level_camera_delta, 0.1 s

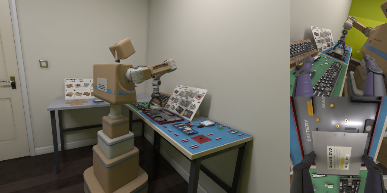R 110 337 1249, 0 100 0, -91 0 -42, 119, tips 0 -68 147, 0 68 147. L -161 164 1598, 68 7 -73, -68 -30 -67, 126, tips 0 75 146, 0 -74 147. Base. Camera 400, 1 19 98, 100 -4 0

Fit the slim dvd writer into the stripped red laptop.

R502502499500500500485t500538502i500443499 L500500499500500500500
